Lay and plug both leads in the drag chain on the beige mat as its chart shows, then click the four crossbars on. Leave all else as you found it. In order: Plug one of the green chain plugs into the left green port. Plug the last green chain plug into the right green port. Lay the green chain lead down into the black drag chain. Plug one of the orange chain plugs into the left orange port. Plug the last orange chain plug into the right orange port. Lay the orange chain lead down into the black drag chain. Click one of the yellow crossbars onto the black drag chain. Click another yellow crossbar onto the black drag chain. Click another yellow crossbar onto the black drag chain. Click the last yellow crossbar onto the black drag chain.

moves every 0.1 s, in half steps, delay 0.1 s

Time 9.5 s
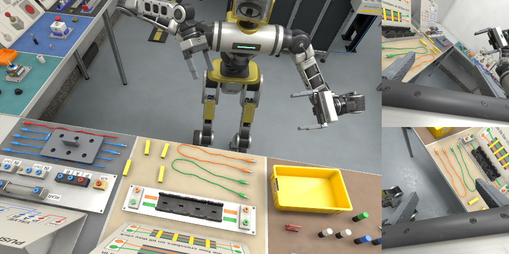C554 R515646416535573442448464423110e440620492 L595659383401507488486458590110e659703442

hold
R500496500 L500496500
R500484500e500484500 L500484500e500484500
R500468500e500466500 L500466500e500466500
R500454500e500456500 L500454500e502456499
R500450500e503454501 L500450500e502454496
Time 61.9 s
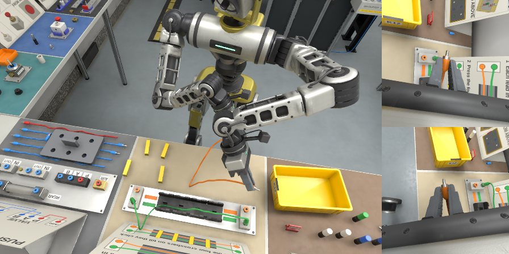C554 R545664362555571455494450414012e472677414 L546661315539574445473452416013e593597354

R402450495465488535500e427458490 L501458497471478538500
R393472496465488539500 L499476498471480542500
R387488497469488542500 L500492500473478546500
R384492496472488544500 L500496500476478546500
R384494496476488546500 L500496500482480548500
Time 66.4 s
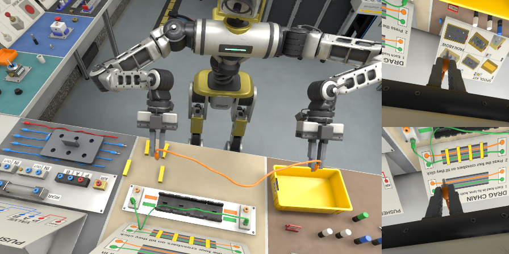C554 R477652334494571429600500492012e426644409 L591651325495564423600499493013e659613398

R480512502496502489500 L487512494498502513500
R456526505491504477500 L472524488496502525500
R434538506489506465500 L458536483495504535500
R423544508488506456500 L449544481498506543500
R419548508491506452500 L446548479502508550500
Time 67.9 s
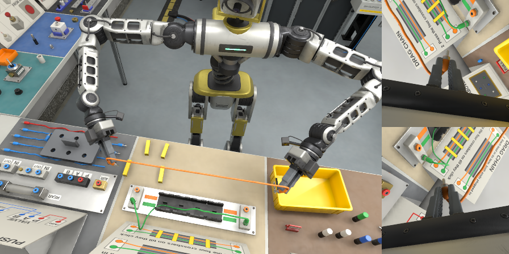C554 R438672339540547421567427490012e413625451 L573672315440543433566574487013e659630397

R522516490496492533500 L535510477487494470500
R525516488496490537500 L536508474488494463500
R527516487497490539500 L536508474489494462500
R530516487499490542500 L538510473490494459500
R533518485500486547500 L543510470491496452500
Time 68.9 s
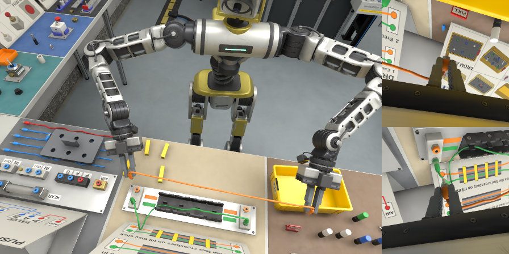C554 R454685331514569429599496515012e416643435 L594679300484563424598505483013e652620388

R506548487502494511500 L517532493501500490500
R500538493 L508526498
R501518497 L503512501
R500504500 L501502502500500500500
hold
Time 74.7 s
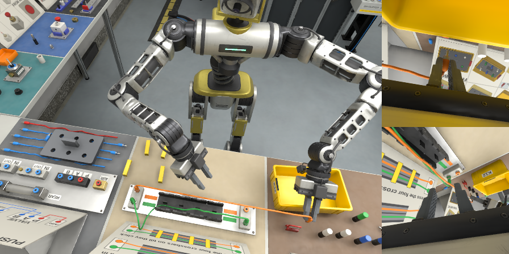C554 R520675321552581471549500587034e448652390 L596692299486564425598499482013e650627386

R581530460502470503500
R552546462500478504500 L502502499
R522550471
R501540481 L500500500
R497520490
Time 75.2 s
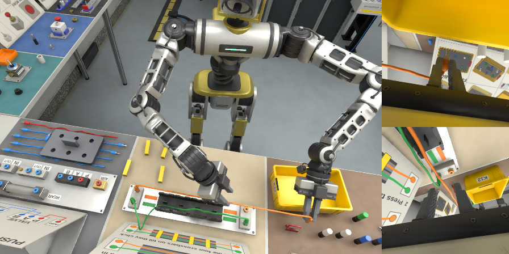C554 R532685313554582481534500594034e463653382 L597693299486564425598499482013e651627386

hold
hold
hold
R500520500500500500466 L498500501
R500540500 L496500500
R502548499 L495500499
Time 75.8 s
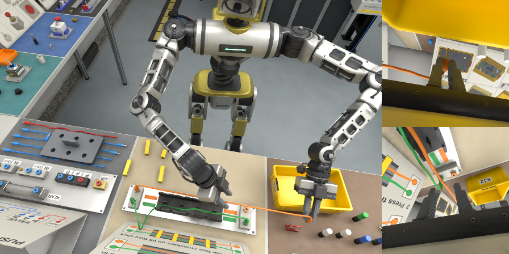C554 R532689312554582480535500594005e464655383 L596693299486564425598499482013e650627386

R502548499 L496500500
R500550500 L496500500
R500550500 L494500501501500502500
R499548498e504514507 L496500500
R500546500e505512504 L496500500
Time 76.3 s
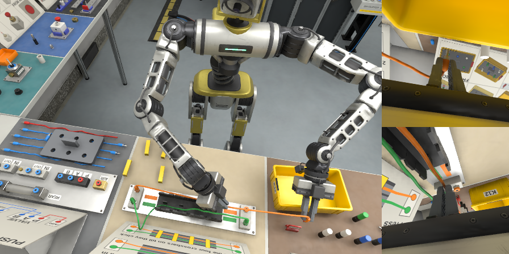C554 R532702312554582480535500594003e466660385 L595693299486564425598500482013e650627385

R500540500e506512506 L496498500e495494496
R502534499 L496498500
R500530500500500500500 L495498499
R500526500 L496500500
R500518500
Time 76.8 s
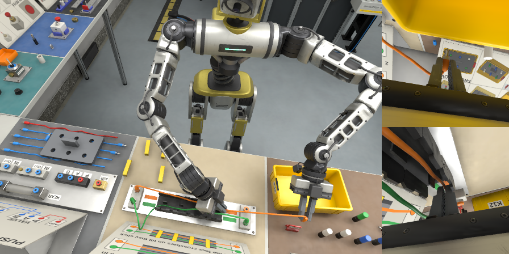C554 R532711312554582480535500594003e467663386 L592693299486565425598500481013e648626384

L502498499
R501508502
hold
L501496497
L490478499500504500500
L476454503500508500500
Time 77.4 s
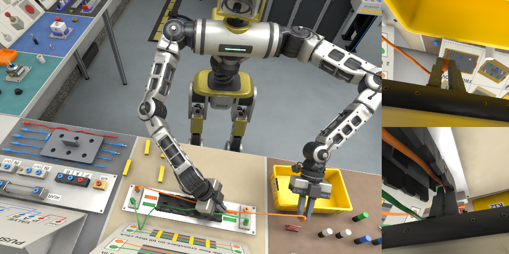C554 R532712312554582480535500594003e468663386 L592692300485565425598500481013e648625384

L462436506498510501500
L449426509498514501500e491458496
L438426513500516500500e484452493
L427434517500518500500e481458491
L414452523500518500500e471470482
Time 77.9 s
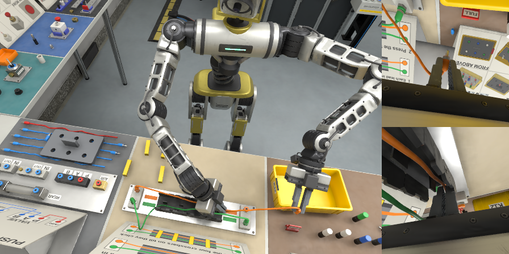C554 R532712312554582480535500594003e468663386 L578674303476564427595500469013e645615383

L407468527500518500500e463478476
L406494530500516500500
L414518527500514500500
L435542520499512503500
L460558512499508503500
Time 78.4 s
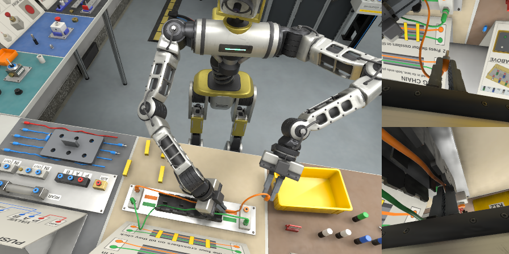C554 R532712312554582480535500594003e468663386 L554672310466564431589499455013e635615376

L482568506500504500500e485538486
L498570501e493538492
L504564500e494540494
L506554499
L504530500
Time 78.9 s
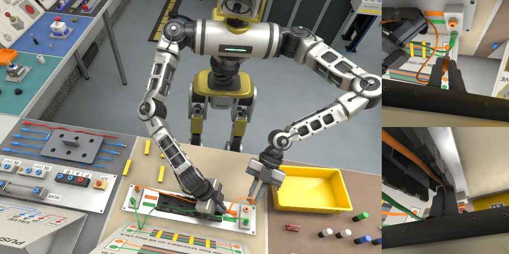C554 R532712312554582480535500594003e468663386 L551689311464564432588500453013e632626373

hold
hold
hold
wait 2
L501502497
hold
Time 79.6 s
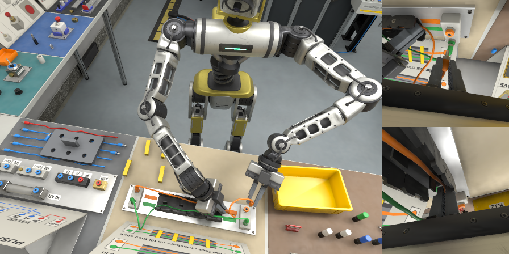C554 R532712312554582480535500594003e468663386 L552692311464564432588500453013e633627373

hold
L499500498
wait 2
L498516501
L495530503500502500500
L495534503
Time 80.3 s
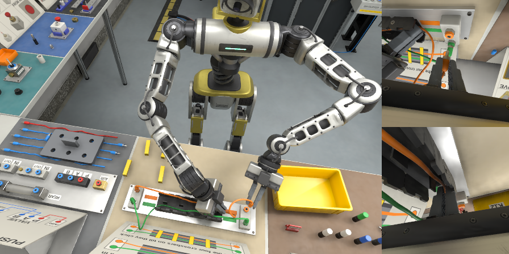C554 R532712312554582480535500594003e468663386 L551695311464564432588500452013e632630373

L498528501
L500524500
L500520500
L500516500
L500512500
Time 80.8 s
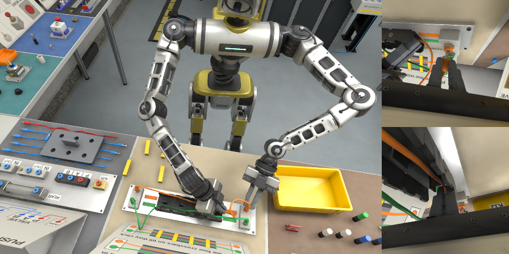C554 R532712312554582480535500594003e468663386 L551701311463564432588500452013e631634373

L500510500
hold
hold
L500514500504500500500
L503522501
L503526501504500500500e494504497
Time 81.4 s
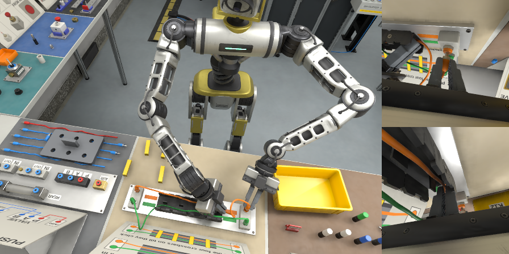C554 R532712312554582480535500594003e468663386 L551702311463564433588500452013e631635373

L505530501506498499500
L505536501507498496500
L506534503
L506534503
R501508502502500499500 L506532503
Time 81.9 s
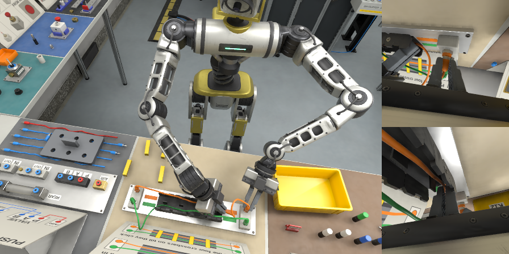C554 R532712312554582479535501594003e468663386 L551703311463563432588500452013e631636373

L504524502
L503514501503500498500
L500506500
L499502498502500499500
hold
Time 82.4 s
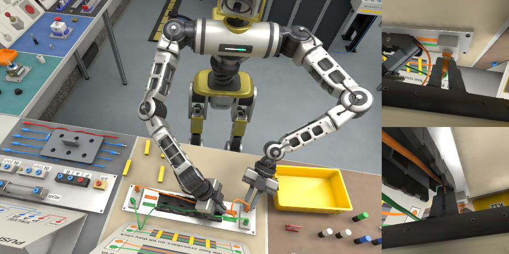C554 R532712312554582480535500594003e468663386 L551703311463564433588500452013e631636373

L499500498
hold
hold
R502508499500500500510 L499500498500500500522
R501508497500500500506
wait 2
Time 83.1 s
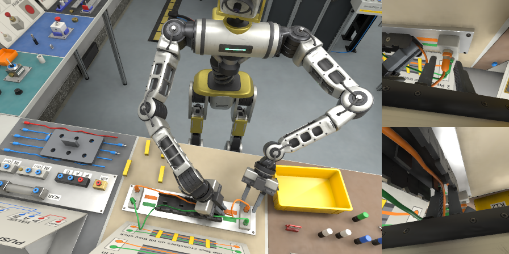C554 R532712311554582480535500594008e468663386 L551703311463564433588500452035e631636373

hold
R501506502 L501500502
R496494505 L507484512
R491476508 L513466522
R484452512 L516448532e531464514
R481432518 L518436538e532454516
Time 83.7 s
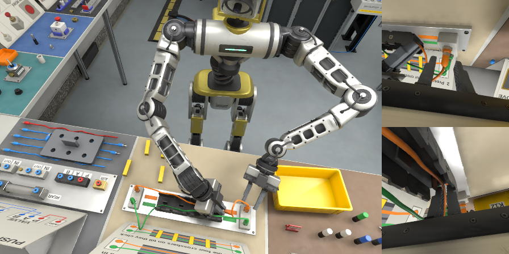C554 R531709312554582480535500594008e465662386 L553698314463564433588500452035e635631375

R481422530e473490502 L518432534e532452518
R483420538e451476510 L516432528e527454519
R486426539 L513434522
R485432537 L510442522
R490440531 L507450517
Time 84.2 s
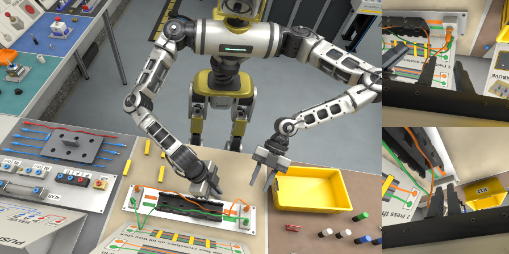C554 R526689321554582479535500594009e452656389 L557680323463564433588500452035e643619380

R493456523 L506464510
R495478512 L503480505
hold
hold
hold
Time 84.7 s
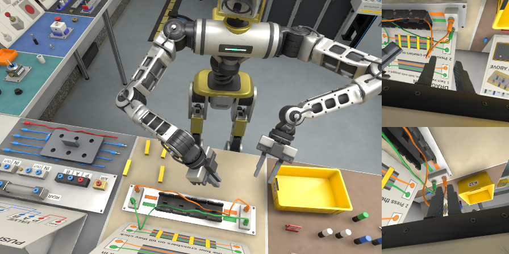C554 R524681325554582480535500594009e450654390 L558673325463564433588500452035e645617382

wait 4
R500500500
hold
hold
B499500496
B495500484
L498500501 B490500467
R497498502 B486501452
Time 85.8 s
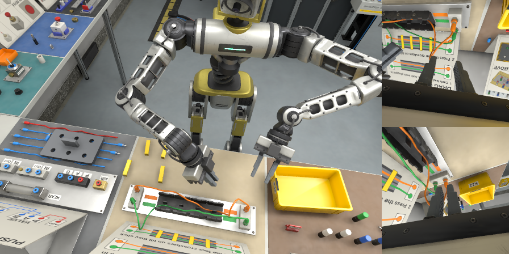C554 R518681328553582477540500592009e447654396 L552673326460564435585500448035e641617379

L497498502 B483501442
R498500501 L498500501 B482501436
L498500501500502500500 B481501435
B482501439
B485501448
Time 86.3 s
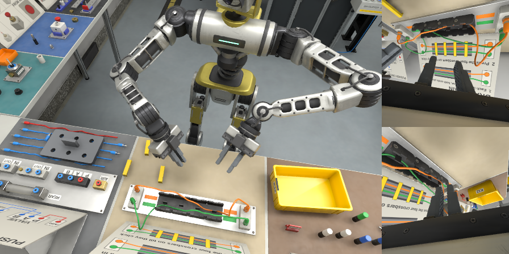C554 R490681348546582465560500580009e437654431 L523673338445564446570500429035e622617368

B489501461
B494500477
R502500496 L503502498
L503502498500498500500
hold
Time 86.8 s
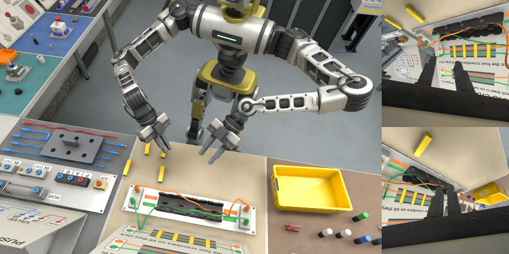C554 R483681355543582462566500575009e436654442 L514673343442564450565500424035e615617365

hold
hold
R493502504491492505529 L494502506490506492504
R485504511484482512500 L487506513481514483500
R477506516476476519500 L479508519474522476500
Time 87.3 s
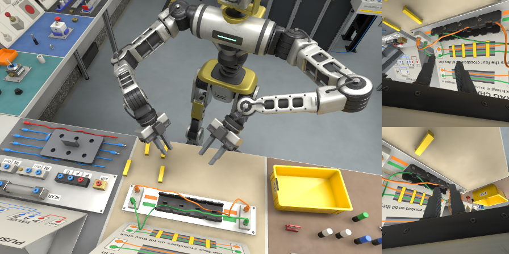C554 R481681356542581460561507579038e435655444 L513674344443564448561491421039e612616365

R473506518469470523500 L475510521469526472500
R473506518467466526500 L475512524467526468500e442474492
R472508519469468530500 L473512525467528464500
R470508520470468532500 L473512525467528464500
R470508520471468533500 L475512524470528464500
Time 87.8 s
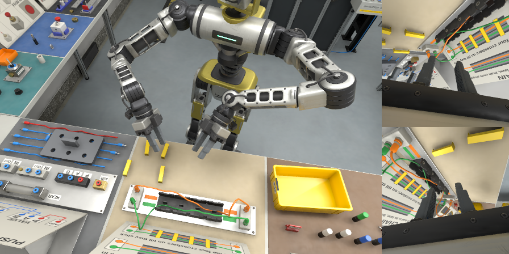C554 R473683361535578448529544585038e429656455 L506677351449564443530451418039e596610363

R470508520472468535500 L475512524469528463500
R471508522475470536500 L473510525469528463500e422470513
R471508522476470537500 L474512527471528462500e423466519
R472508519477470539500 L473512525472528461500e425470523
R472508519478472538500 L474512527474528460500e427476526
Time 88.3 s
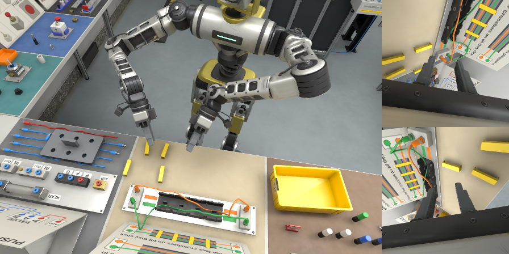C554 R465685367525575438484566573038e424654467 L499680358456564437486426434039e576602367

R470506520479472540500 L473510525474528460500e428478531
R468506521481472543500 L474512527476528459500e429478537
R470506520482474545500 L476512526476528459500
R471508522484476544500 L475512524477528460500
R470508520487476545500 L473512525478528459500e447500531
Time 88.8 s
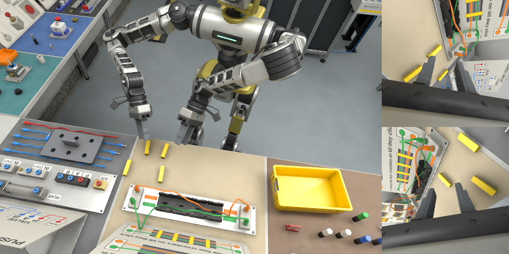C554 R457687372512570430440561552038e421651477 L492684365463564433442427462039e557597377

R470508520490474546500 L474510527479528457500e461524513
R470506520491474547500 L474512527479528457500e472542500
R470506520492476549500 L475512524481530456500e474548499
R471506522494478550500 L473512525481530456500e473548502
R471508522498480548500 L474512527481528456500e475556501
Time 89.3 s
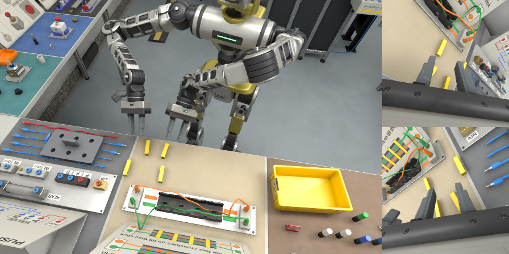C554 R449689378497567425409529530038e420647484 L484687372471564429411455495039e548607379

R473508518499480545500 L474512527483528455500e474554506
R479506515501484537500 L475512524485528455500e476548510
R484502512502488527500 L476510523487528459500e474540515
R490502506499494514500 L479508519489522465500e481538511
L486506515492516475500e486532508
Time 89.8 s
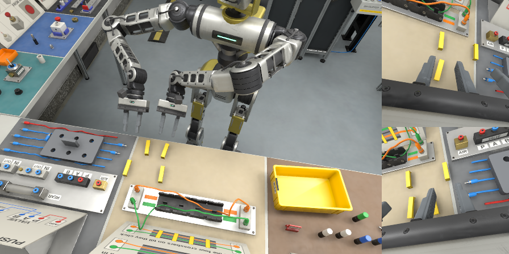C554 R444690382487564424401500517038e420645488 L478690379479564426403494522039e541620382

L493504509496510486500
hold
hold
hold
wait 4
R499508478 L499520494e502524496
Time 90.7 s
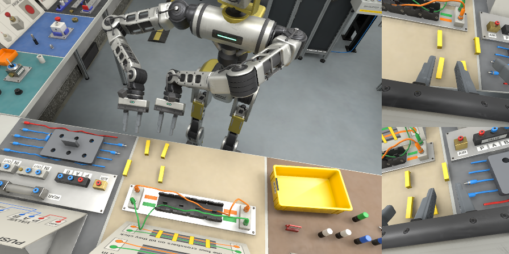C554 R444690382487564424401500517038e420645488 L477690380480564426404500526039e540622383

R494520455 L498542489
R490532436503500501500 L498560485e503562498
R487536426 L496566486e510576497
R488542421 L498562485e512570497
R489546425 L498550485e512556500
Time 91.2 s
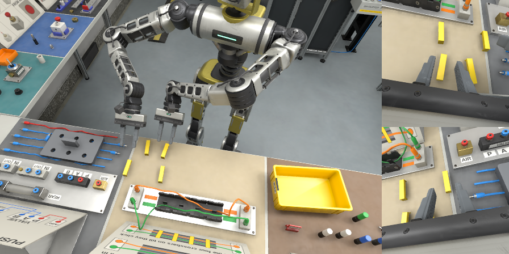C554 R441699364487565425401500517038e423653472 L476705376480564426403500526039e542638382

R491546445 L497534488e506536503
R495546468 L497526490
R497542483 L498524489
R497532488 L497520488
R497524488 L498512492
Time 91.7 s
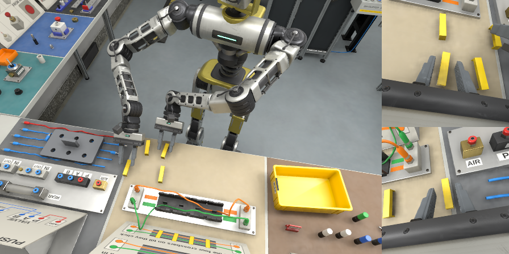C554 R439710355487565425401500517038e427659464 L475713373480564426404500526039e543645383

R499522487
R498514492
hold
hold
hold
R500500500500500500462 L500500500500500500462
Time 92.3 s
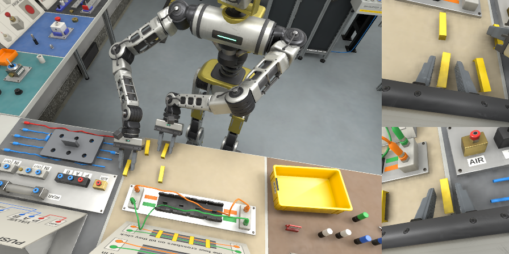C554 R439713353487564425401500517038e429660462 L475713372480564426404500526039e543645383

hold
hold
hold
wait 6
R500488500 L500488500
R500466500 L500464500
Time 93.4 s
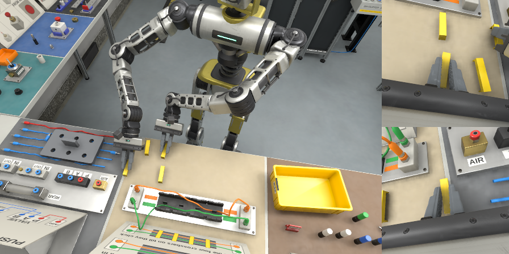C554 R439713353487565425401500517014e428660462 L475713372480564426404500526015e543644383

R504444500 L507440496
R516426500500498500500 L519424489498498501500
R536424498500494500500 L539428475
R560436495500492500500 L562446459500496500500
R580452495500490500500 L576464448
